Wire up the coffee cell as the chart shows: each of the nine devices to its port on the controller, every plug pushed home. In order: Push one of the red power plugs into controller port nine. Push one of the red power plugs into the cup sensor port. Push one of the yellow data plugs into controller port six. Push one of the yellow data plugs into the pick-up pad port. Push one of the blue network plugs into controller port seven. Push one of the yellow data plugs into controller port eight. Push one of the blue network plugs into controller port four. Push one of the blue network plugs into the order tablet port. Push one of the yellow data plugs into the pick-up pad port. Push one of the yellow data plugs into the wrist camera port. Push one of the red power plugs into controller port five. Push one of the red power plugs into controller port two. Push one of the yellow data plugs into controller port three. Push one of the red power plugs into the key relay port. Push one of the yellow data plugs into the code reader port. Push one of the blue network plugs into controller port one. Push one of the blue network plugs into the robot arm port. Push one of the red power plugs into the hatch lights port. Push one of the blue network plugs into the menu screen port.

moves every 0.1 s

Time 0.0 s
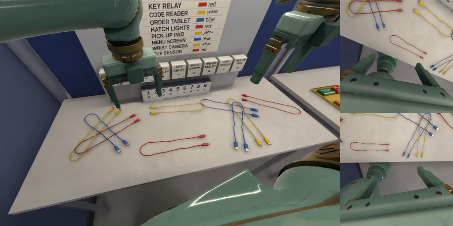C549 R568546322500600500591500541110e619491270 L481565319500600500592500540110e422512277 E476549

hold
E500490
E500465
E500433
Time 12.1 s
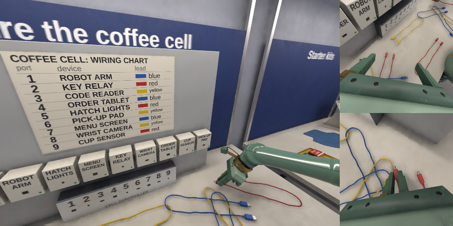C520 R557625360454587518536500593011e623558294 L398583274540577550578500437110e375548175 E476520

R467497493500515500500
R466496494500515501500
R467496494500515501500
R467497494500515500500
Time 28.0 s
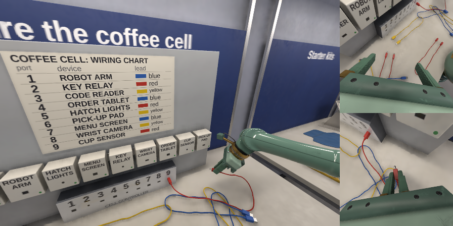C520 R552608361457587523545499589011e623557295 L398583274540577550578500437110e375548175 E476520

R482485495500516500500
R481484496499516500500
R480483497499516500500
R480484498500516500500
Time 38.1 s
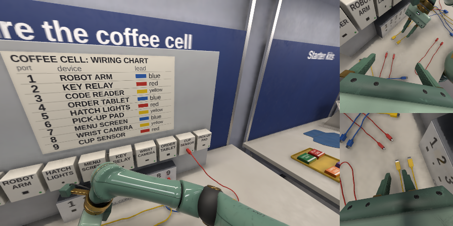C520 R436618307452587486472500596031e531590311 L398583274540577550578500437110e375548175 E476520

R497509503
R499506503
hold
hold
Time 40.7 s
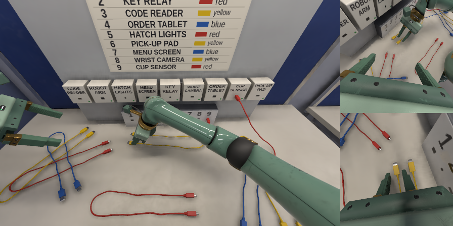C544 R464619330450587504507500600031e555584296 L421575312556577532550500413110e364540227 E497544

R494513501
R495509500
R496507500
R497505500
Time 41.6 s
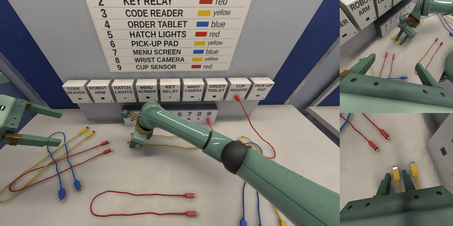C544 R461624331450587504508500600031e551586294 L421575312556577532550500413110e364540227 E497544

R500499500500500500469
hold
hold
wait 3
R500498499
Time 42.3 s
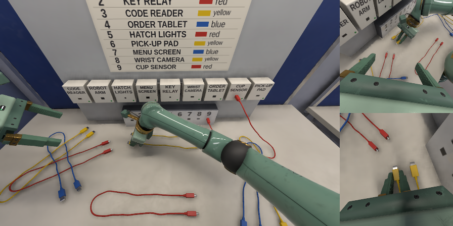C544 R461624331450587504508500600016e551586294 L421575312556577532550500413110e364540227 E497544

R500495498500502500500
R501491497500504500500
R501488495500505500500
R503486495500507500500
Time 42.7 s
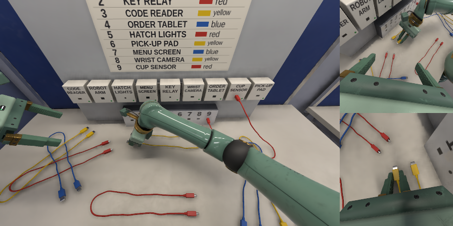C544 R461620329451587508514500599016e552586295 L421575312556577532550500413110e364540227 E497544

R505486495500509500500
R509489496500511500500
R512491496500513500500e510505498
R515494497500514500500
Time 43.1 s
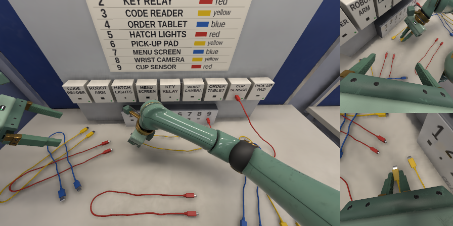C544 R465615327453587516532499595016e556586295 L421575312556577532550500413110e364539227 E497544

R517495497500515500500
R518496498500516499500
R518496497500516499500
R517496497500515500500
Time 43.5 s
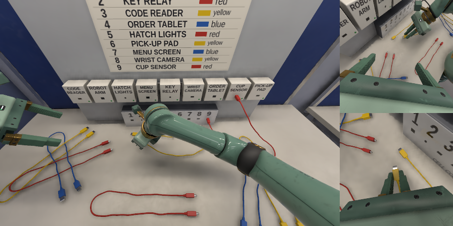C544 R473614326458587527553499585016e562588294 L421574312556577532550500413110e364539227 E497544

R518496497499516500500
R518496497499516500500
R518496497500516500500
R519496497500515499500
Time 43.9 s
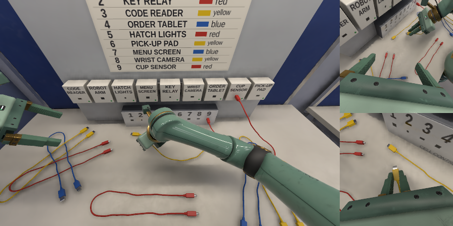C544 R480612325465587536571500570016e566590292 L421574312556577532550500413110e364539227 E497544

R519496498500515499500
R520497501500516500500
R521498504500516500500
R523499508500516499500
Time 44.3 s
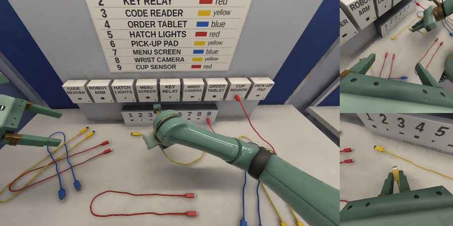C544 R489611326474587543585500552016e569590292 L421574312556577532550500413110e364539227 E497544

R526499512500516499500
R527500515500516500500
R527501517500515500500
R528501517500515500500
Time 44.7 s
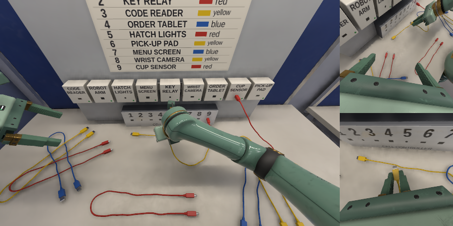C544 R501611333485587547595500531016e574590291 L421574312556577532550500413110e364539227 E497544

R528500516500516500500
R527500515500515500500
R525500515500514499500
R520501516500512499500
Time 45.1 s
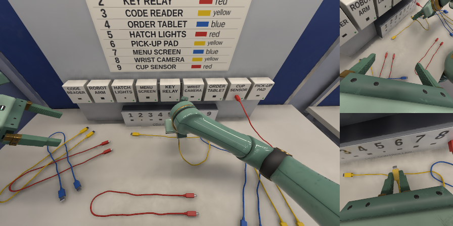C544 R512612340496587549600499510016e578590291 L421574312556577532550500413110e364539227 E497544

R514500516501509500500
R508500515
R503500515500502500500
R501500514
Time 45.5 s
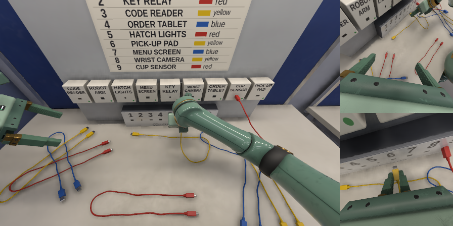C544 R515612347499587549600499503016e578588292 L421574312556577532550500413110e364540227 E497544

R500501511
R500501507
R500500504
R500499502
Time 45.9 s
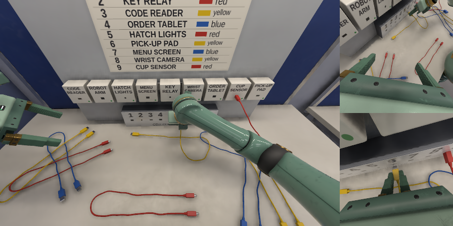C544 R515612350499587549600499503016e577588292 L421574312556577532550500413110e364539227 E497544

hold
hold
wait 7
R500500501
R501500502
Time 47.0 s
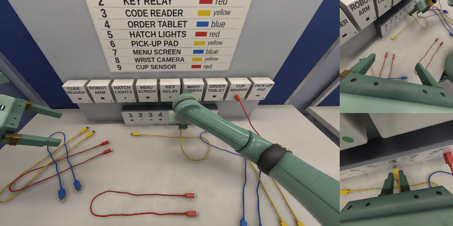C544 R515613350499587549600499503016e577587293 L421574312556577532550500413110e364539227 E497544

R500500502
R500500503
R500500503
R500499503
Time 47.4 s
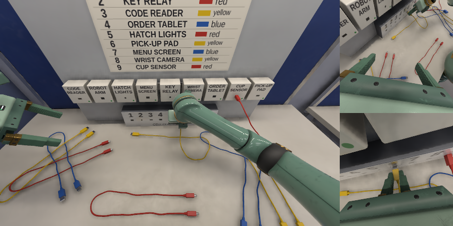C544 R515613351499587549600499503016e577587293 L421574312556577532550500413110e364540227 E497544

hold
hold
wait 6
R500500502
R500500504
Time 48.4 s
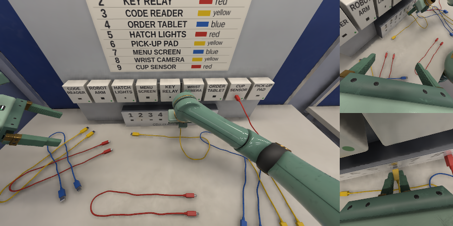C544 R515613352499587549600499503016e577587293 L421574312556577532550501413110e364540227 E497544

R500500505
R500500506
R500500507
R500500507
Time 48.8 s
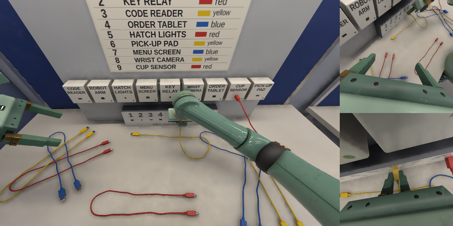C544 R515613354499587549600499503016e576586294 L421574312556577532550501413110e364540227 E497544

R500500505
R500500504
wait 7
R500500503
R500500501
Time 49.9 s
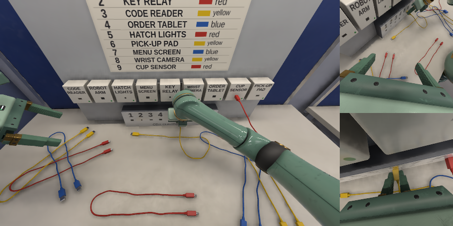C544 R515613354499587549600499503016e576586294 L421574312556577532550501413110e364540227 E497544

R500500500
R500500499
R500500498
hold
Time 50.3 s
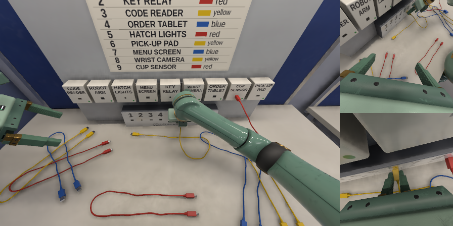C544 R515613353499587550600499503016e577587293 L421574312556577532550500413110e364539227 E497544

hold
hold
R500500499500501500515
hold
hold
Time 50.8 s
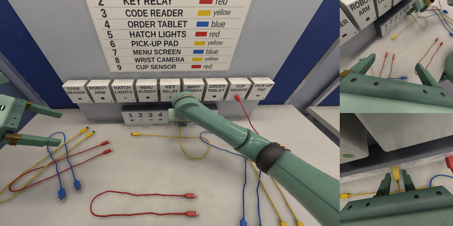C544 R515613353500587550600499502031e576587293 L421574312556577532550500413110e364539227 E497544

R500499499
hold
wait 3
R501498498
R501495496
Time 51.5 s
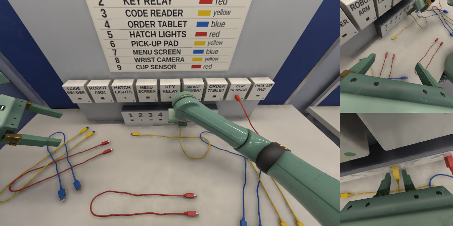C544 R515612352500587550600499502031e576587293 L421574312556577532550500413110e364539227 E497544

R500490494
R500486492
R498484490500498500500
R497484489500496500503
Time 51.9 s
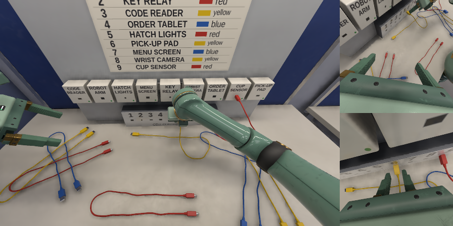C544 R514606349498587550600500504031e577586294 L421574312556577532550500413110e364539227 E497544

R493486489499494500500
R490489490499491500506
R486493490500487500500
R483497490500485500505
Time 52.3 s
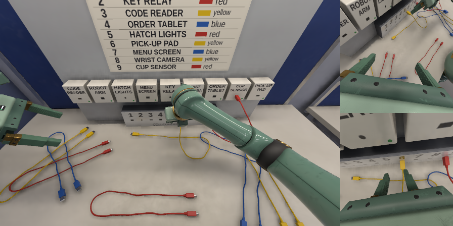C544 R509602345491587549598499519044e576585295 L421574312556577532550500413110e364539227 E497544

R482498489500484500500
R481498489500483501504
R481498490500483501500
R481498490500483500505
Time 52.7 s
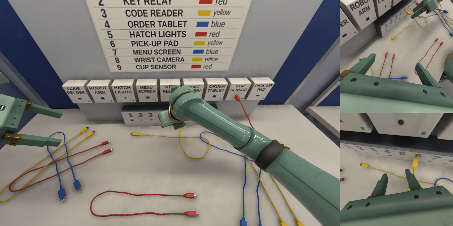C544 R501602340479587545590500543053e575585295 L421574312556577532550500413110e364539227 E497544

R482498490500483500500
R482498490500483500505
R483498490500483500500
R482498490500483500504
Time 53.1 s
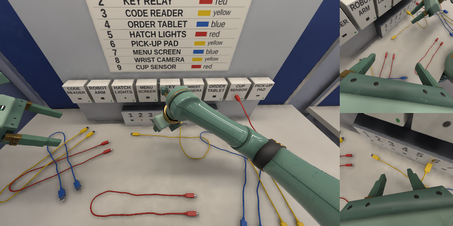C544 R494601336469587538577500564062e573585295 L421574312556577532550500413110e364539227 E497544

R481500492500484501500
R481502494500484501504
R482504496500483500500
R481505498500483500503
